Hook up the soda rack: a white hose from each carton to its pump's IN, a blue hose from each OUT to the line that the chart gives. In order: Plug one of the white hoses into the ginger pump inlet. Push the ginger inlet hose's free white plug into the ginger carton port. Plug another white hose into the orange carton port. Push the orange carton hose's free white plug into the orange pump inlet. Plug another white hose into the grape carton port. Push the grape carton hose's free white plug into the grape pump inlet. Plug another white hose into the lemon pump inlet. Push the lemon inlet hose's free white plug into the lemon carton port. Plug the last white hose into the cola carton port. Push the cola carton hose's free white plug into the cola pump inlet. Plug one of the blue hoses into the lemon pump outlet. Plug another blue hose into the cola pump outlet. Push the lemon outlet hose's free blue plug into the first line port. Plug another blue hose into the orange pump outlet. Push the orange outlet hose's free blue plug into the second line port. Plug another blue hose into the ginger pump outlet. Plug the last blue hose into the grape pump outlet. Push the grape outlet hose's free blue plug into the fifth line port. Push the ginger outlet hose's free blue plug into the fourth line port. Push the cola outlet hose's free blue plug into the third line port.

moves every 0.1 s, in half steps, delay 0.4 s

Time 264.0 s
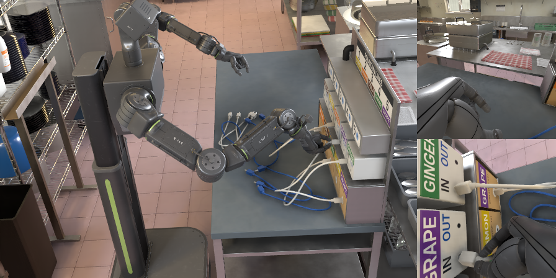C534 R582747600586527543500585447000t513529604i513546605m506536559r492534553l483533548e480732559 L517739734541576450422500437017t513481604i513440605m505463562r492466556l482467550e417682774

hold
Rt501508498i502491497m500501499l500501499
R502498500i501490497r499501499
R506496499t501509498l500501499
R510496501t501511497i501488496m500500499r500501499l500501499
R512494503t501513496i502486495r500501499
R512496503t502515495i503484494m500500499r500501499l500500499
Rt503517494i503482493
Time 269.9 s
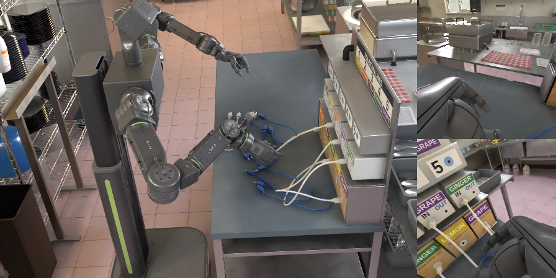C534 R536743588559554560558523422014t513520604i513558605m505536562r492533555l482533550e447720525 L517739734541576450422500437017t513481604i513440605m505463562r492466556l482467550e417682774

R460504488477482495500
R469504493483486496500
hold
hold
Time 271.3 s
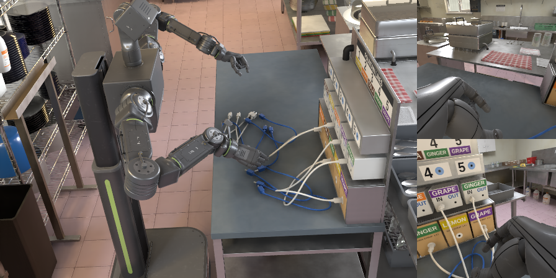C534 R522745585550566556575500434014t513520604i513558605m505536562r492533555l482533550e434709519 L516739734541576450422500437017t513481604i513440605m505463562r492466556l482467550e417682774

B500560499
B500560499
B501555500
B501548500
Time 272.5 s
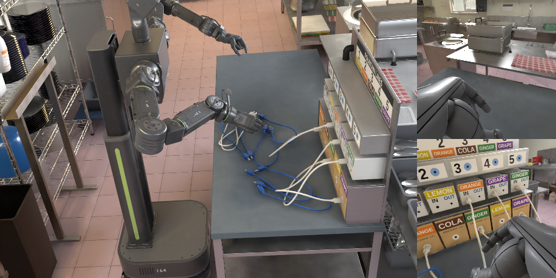C534 R524745637550566556575499434014t513520604i513558605m505536562r492533555l482533550e435709570 L518739786541576449422500437017t513481604i513440605m505463562r492466556l482467550e419682826

hold
hold
hold
R494502517500498500500
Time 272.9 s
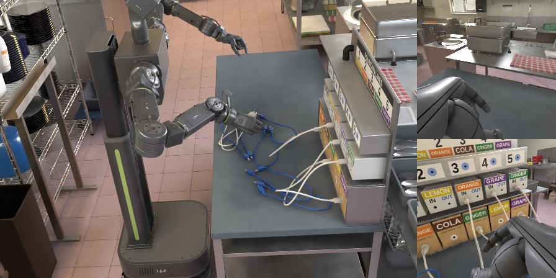C534 R524745635550566556575500434014t513520604i513558605m505536562r492533555l482533550e435709570 L518739784540576450422500437017t513481604i513440605m505463562r492466556l482467550e419682825

R489506540500494500500
R482514569500490500500
R476522591500486500500
R474526606500484500500
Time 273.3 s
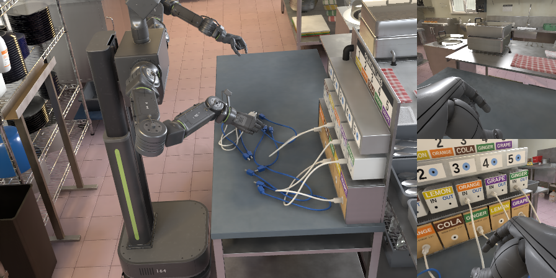C534 R524745636550566556575500434014t513520604i513558605m505536562r492533555l482533550e435709570 L518739785541576450422500437017t513481604i513440605m505463562r492466556l482467550e419682825

R471528614500484500500
R472530618500484500500e565584553
R472532620500482500500
R472532618500482500500
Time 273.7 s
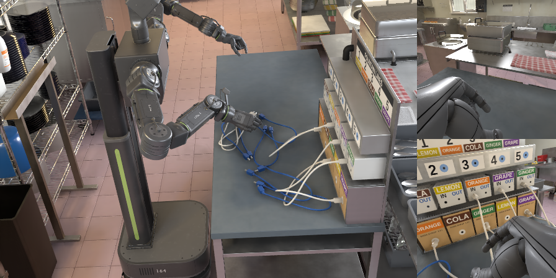C534 R521748646547566559578500438014t513520604i513558605m505536562r492533555l482533550e442718574 L518739785541576450422500437017t513481604i513440605m505463562r492466556l482467550e419682826

R469532614500482500500
R467530611500482500500
R463528611500482500500e543566578
R463528613500482500500
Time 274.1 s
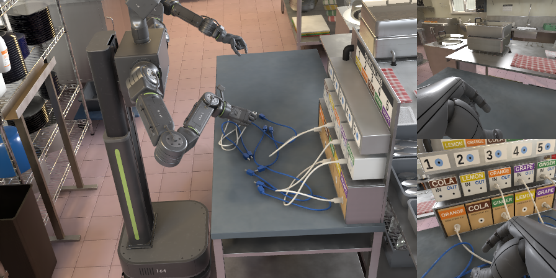C534 R518752663542566562583499444014t513520604i513558605m505536562r492533555l482533550e449728580 L518739785540576450422500437017t513481604i513440605m505463562r492466556l482467550e419682825

R463528615500484500500
R467528615500484500500e537554590
R471530612502482500500
R476534607502482502500
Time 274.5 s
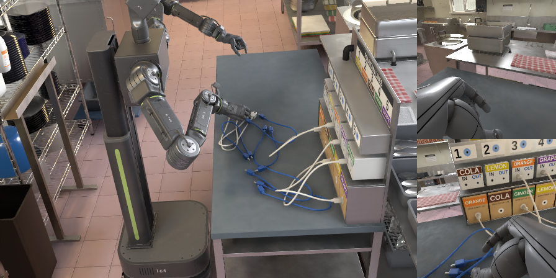C534 R513758681536567565588499453014t513520604i513558605m505536562r492533555l482533550e457741592 L518739785540576450422500437017t513481604i513440605m505463562r492466556l482467550e419682825

R480542601500482502500e519536578
R484554590500484500500
R487566578500484500500
R493574559500486500500e496520537
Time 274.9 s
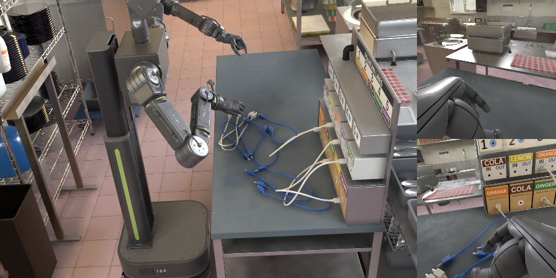C534 R507762700530567568592499460014t513520604i513558605m505536562r492533555l482533550e463750606 L518739785541576450422500437017t513481604i513440605m505463562r492466556l482467550e419682826

R497578541500488500500
R503568526500490500500
R502556516
R503534508
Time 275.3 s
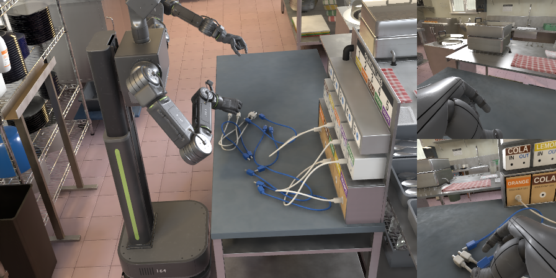C534 R505770715523567571595500469014t513520604i513558605m505536562r492533555l482533550e465756618 L518739785540576450422500437017t513481604i513440605m505463562r492466556l482467550e419682825

R500518502502498500500
hold
hold
hold
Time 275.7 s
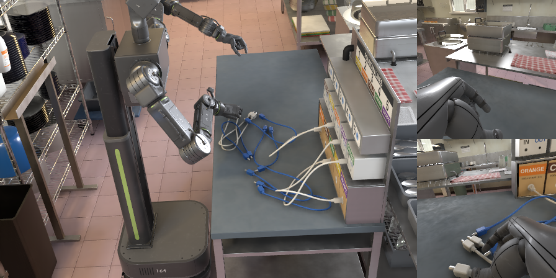C534 R505781721519567572597500475014t513520604i513558605m505536562r492533555l482533550e463758621 L518739785541576450422500437017t513481604i513440605m505463562r492466556l482467550e419682826

hold
R500502504498498500500
R501504510
R504508520496498500500
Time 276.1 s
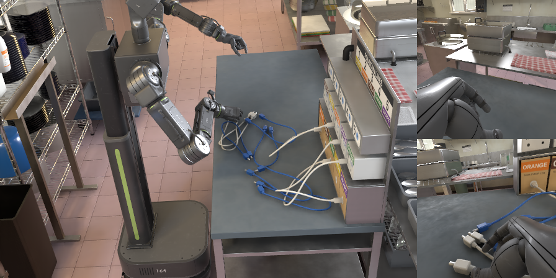C534 R505784722518566572597500476014t513520604i513558605m505536562r492533555l482533550e462759621 L518739785541576450422500437017t513481604i513440605m505463562r492466556l482467550e419682826

R507510525494498501500e520498530
R507514529494496501500
R507518529494496503500
R505522526
R505524524496498500500
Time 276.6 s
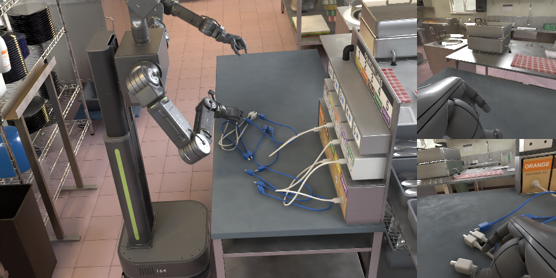C534 R506785724517568572597500477014t513520604i513558605m505536562r492533555l482533550e464759624 L518739785541576450422500437017t513481604i513440605m505463562r492466556l482467550e419682826

R502524520
R502522516
R501520510
R501516506
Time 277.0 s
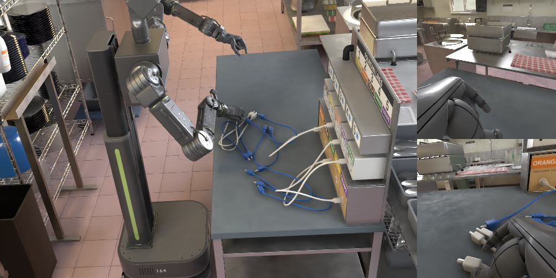C534 R507788728515570570598500478014t513520604i513558605m505536562r492533555l482533550e466759628 L518739785540576450422500437017t513481604i513440605m505463562r492466556l482467550e419682825

hold
hold
R498502498
Rl500500501
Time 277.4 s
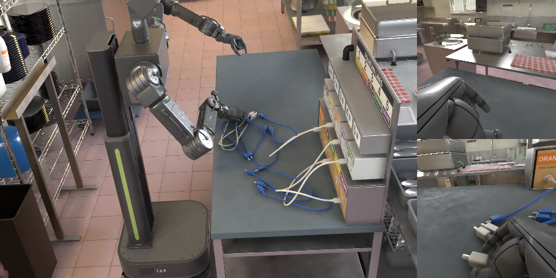C534 R507791731515570569598500479014t513520604i513558605m505536562r492533555l482533550e465760631 L518739785541576450422500437017t513481604i513440605m505463562r492466556l482467550e419682825

hold
hold
Rt499504500i499495500
hold
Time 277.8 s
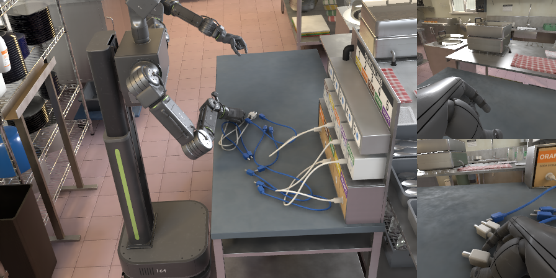C534 R508793731515570569598500479014t513520604i513558605m505536562r492533555l482533550e465760632 L518739785541576450422500437017t513481604i513440605m505463562r492466556l482467550e419682825

Rt499504500i500494500
Rt500504500i501493499
Ri501493499
Rt499504500i500495500
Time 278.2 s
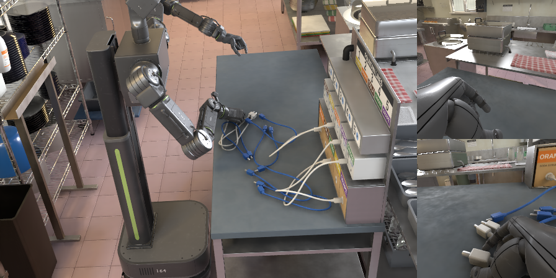C534 R508793731515570569598500479014t513521604i513558606m505536562r492533555l482532550e465760632 L518739785541576450422500437017t513481604i513440605m505463562r492466556l482467550e419682826

Rt500509498i501489497l500500499
Rt501520493i503479491m500500498r500500498l501500498
Rt503529487i506470485m500500497
R500490496r500500497l501500498
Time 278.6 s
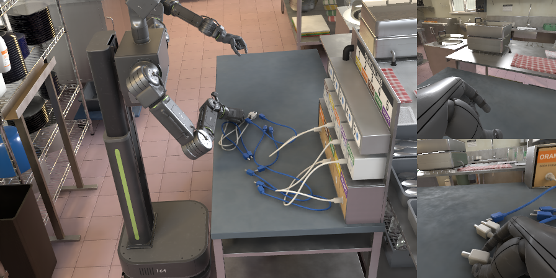C534 R508793731515570569598500479007t514525605i513552606m505536562r492533555l482533550e465760632 L518739785541576450422500437017t513481604i513440605m505463562r492466556l482467550e419682826

R499474494m501500497l500500498
R498448486500500502500t502525489i504475487r500500498l500500498e519484488
R499426478500502504500t501518494i503482493m500500497r500500498l500500498
R504416467503506508500t501514496i503485495r500500498
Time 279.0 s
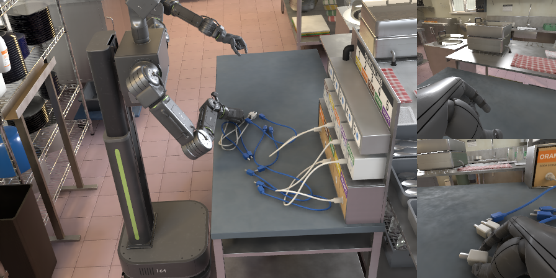C534 R507793731515570569598500479004t514526605i518549606m505536560r492533554l483533549e465760632 L518739785541576450422500437017t513481604i513440605m505463562r492466556l482467550e419682826

R509420459507510511500t501517494i503482493m500500497r500500498l500501498e521474469
R516432448510514519500t502520493i504479491r500500498
R525444441513518525500t502523491i504477489m500500498r500501498l500501498
R533454436513522529500t502526490i505475488m500501498
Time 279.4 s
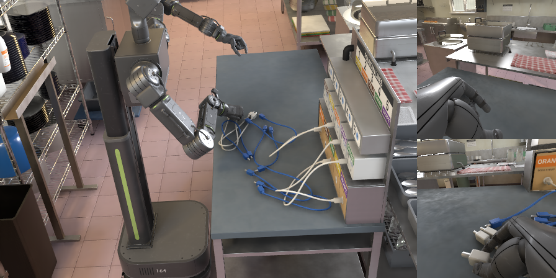C534 R508787730515571569598501478004t513526604i513550606m506537557r492533551l483533546e467759630 L518739785540576449422500437017t513481604i513440605m505463562r492466556l482467550e419682825

R538460433515524528500t502524491i504477489l500501499
R540462431516524530500t501515495i502485494r500501499l500501499
R540462427516524530500e505472455
R540462425516524530500
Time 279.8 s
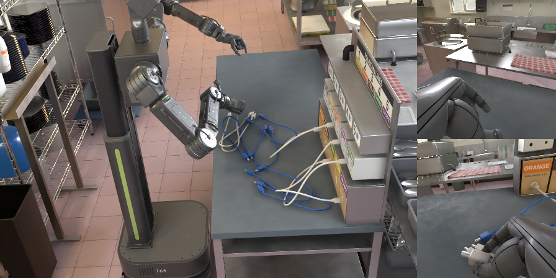C534 R510775723513569572595510472004t513526605i513550606m506537554r492533549l482534544e469755624 L518739785541576449422500437017t513481604i513440605m505463562r492466556l482467550e419682825

R538462425516524530500r499501499e514456448
R536460425516524530500e522440443
R534458428516524530500e527424438
R534456426516524530500t502517494i502482493r500501500e525416437
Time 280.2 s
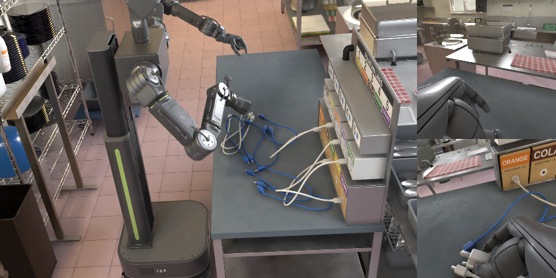C534 R516769712512565575588529462005t513526605i514550606m506538553r492535548l482535543e469752618 L518739785540576449422500437017t513481604i513440605m505463562r492466556l482467550e419682825

R536460425516524530500t503520493i503480491e519412439
R538462425515526528500t503523492i504477490e510422445
R542462425515528524500t504525490i505475488
R548466424514532518500t503523491i504477490
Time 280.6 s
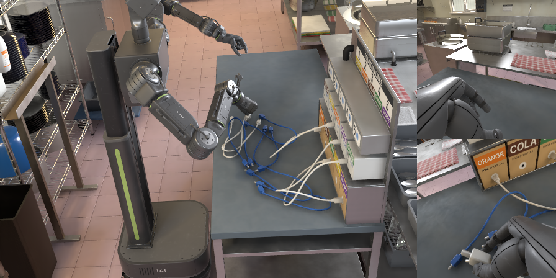C534 R522763701512560579576546454005t513526604i514550606m506538553r491535547l482535543e472744609 L518739785540576449422500437017t513481604i513440605m505463562r492466556l482467550e419682825

R551468424514534515500t502515495i501485494
R556472425513538511500i502484494
R556474427513538507500t503518493i504481492
R556478429513540507500t503521492i504478491
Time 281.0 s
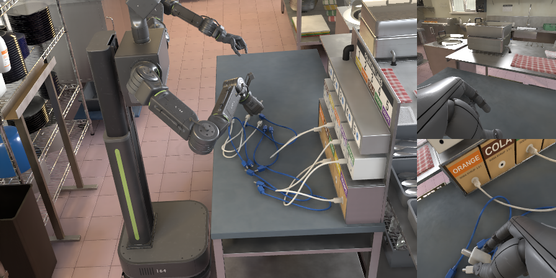C534 R530756688515554583558563448005t513526604i514550606m506538553r492536547l482535543e473730598 L518739785541576450422500437017t513481604i513440605m505463562r492466556l482467550e419682825

R554482429513540505500t504524491i505476489
R554482429513540505500t504526489i506474487e494488487
R554482427513540505500t504529487i506471485
R556482431513540507500
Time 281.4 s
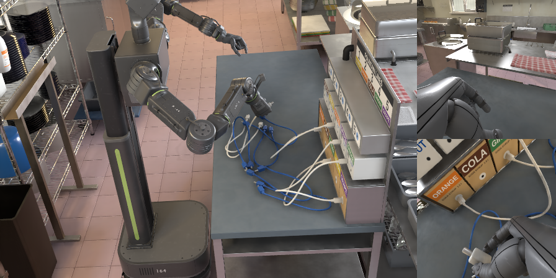C534 R538752678527550583545569444005t513526604i513550606m506538553r492536547l482535543e472728595 L518739785541576450422500437017t513481604i513440605m505463562r492466556l482467550e419682825

R562484440515540506500
R571486453515542506500
R578490465513542505500
R586496478513540505500
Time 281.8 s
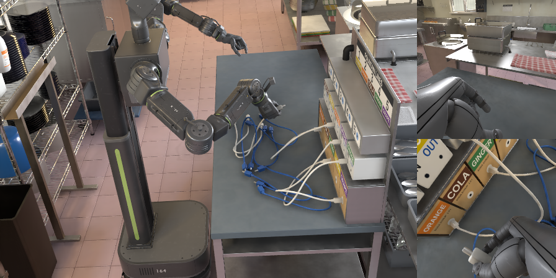C534 R548749667543545578530574440004t513526604i513550606m506538553r492536547l482535543e471727593 L518739785540576450422500437017t513481604i513440605m505463562r492466556l482467550e419682825

R593502487511538505500
R596502495511534505500e554492566
R593502499508528503500
R581500501506520501500
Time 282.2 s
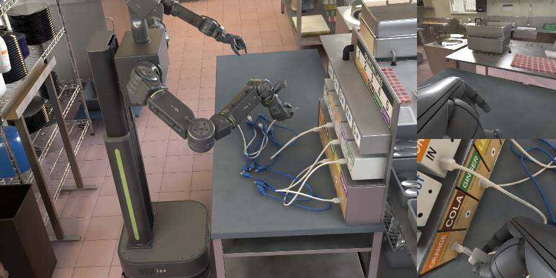C534 R559747658558541570514580442004t513527604i513550606m506538553r492536547l482535543e473726595 L518739785541576450422500437017t513481604i513440605m505463562r492466556l482467550e419682825

R562500499
R542498497
R522498497
hold
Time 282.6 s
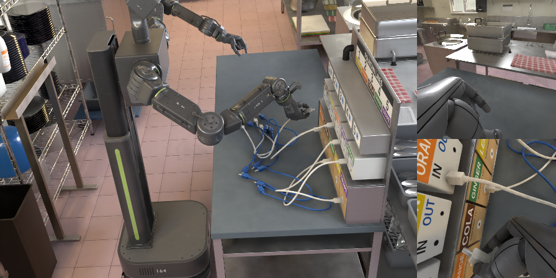C534 R575747656569539561501584445004t513527604i513550606m506538553r492536547l482535543e481726605 L518739785541576450422500437017t513481604i513440605m505463562r492466556l482467550e419682825

R502498498500502500500
hold
R498498500
hold
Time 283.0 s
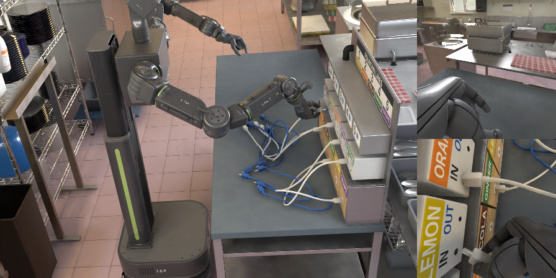C534 R584747656572538558498585447004t513527604i513550606m506538553r492536547l482535543e486724611 L518739785541576450422500437017t513481604i513440605m505463562r492466556l482467550e419682825

hold
R498498498
hold
hold
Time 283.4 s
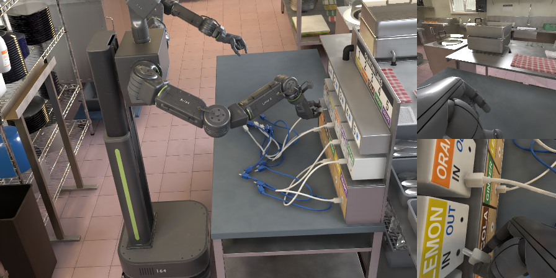C534 R584747656572538558498584447004t513527604i513550606m506538553r492536547l482535543e486724612 L518739785541576450422500437017t513481604i513440605m505463562r492466556l482467550e419682825

hold
hold
hold
hold
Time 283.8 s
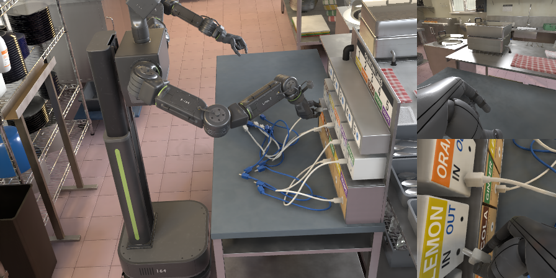C534 R584747656572538558498584446004t513527604i513550606m506538553r492536547l482535543e486724612 L518739785540576450422500437017t513481604i513440605m505463562r492466556l482467550e419682825

R498498496500492504500
R500498496501482510500
R501496494502476514500
R501496494502474516500
R504496496500472516500
R504496496500472518500e523464522
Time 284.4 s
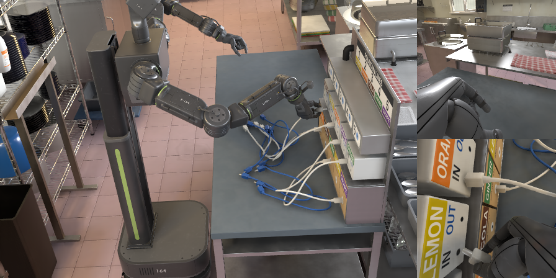C534 R584747656572539558498584447004t513527604i513550606m506538553r492536547l482535543e486724612 L518739785540576450422500437017t513481604i513440605m505463562r492466556l482467550e419682825

R504496496500472518500e525456525
R503496494500474516500
R501496494499482512500e517464522
hold
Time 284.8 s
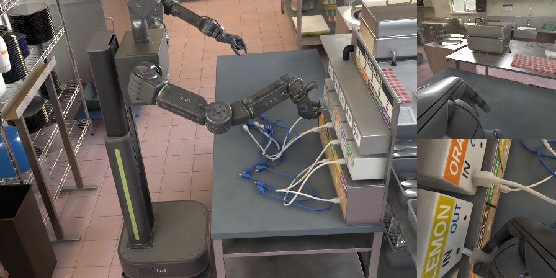C534 R584747656560544567498585447004t513527604i513550606m506538553r492536547l482535543e488721614 L518739785541576450422500437017t513481604i513440605m505463562r492466556l482467550e419682825

R498498496500496502500
hold
hold
hold
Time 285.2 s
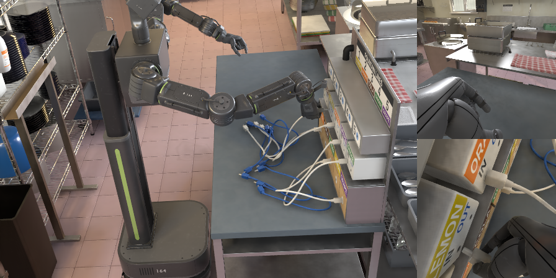C534 R585747656545549575498584446004t513527604i513550606m506538553r492536547l482535543e492715617 L518739785540576450422500437017t513481604i513440605m505463562r492466556l482467550e418682825

hold
R500498500
R502498502
Re505486509
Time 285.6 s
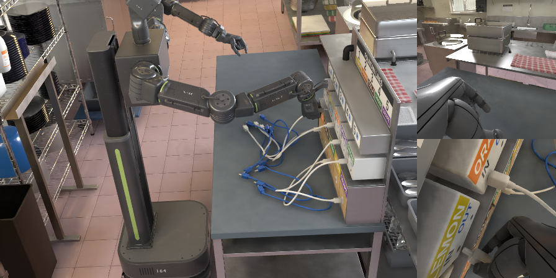C534 R585747655543549576498584446004t513527604i513550606m506538553r492536547l482535543e492714618 L518739785541576450422500437017t513481604i513440605m505463562r492466556l482467550e418682825

R502498502
hold
R500500500
hold
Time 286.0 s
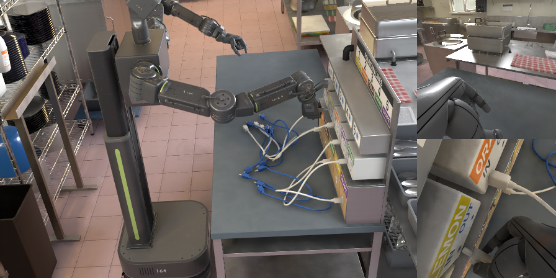C534 R585747656543549576498584446004t513527604i513550606m506538553r492536547l482535543e493713618 L518739785540576450422500437017t513481604i513440605m505463562r492466556l482467550e418682825

Rt506528487i506472485
hold
hold
hold
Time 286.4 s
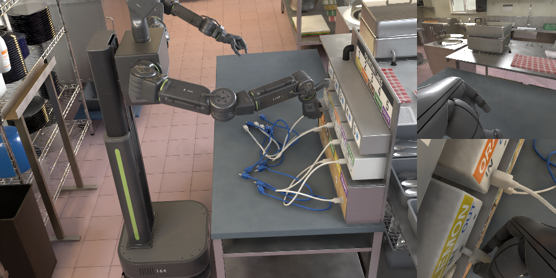C534 R586747656543549576498584446004t513527604i513550606m506538553r492536547l482535543e493712619 L518739785541576450422500437017t513481604i513440605m505463562r492466556l482467550e419681826

hold
hold
hold
Rt503528488
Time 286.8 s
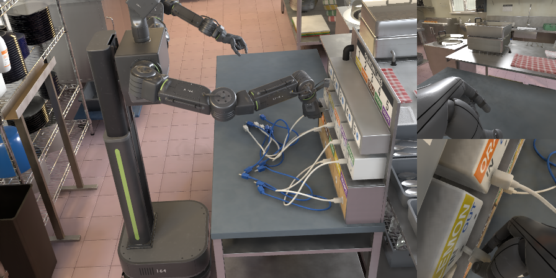C534 R586747656543549576498584446004t515527604i513550606m506538553r492536547l482535543e493712619 L518739785541576450422500437017t513481604i513440605m505463562r492466556l482467550e419681826

hold
hold
hold
hold
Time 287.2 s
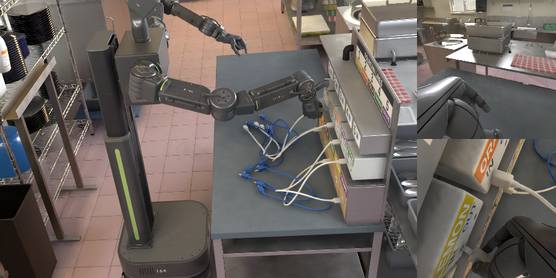C534 R586747656543549576498584446004t515527604i513550606m506538553r492536547l482535543e493712619 L518739785540576450422500437017t513481604i513440605m505463562r492466556l482467550e419681826

hold
hold
hold
hold
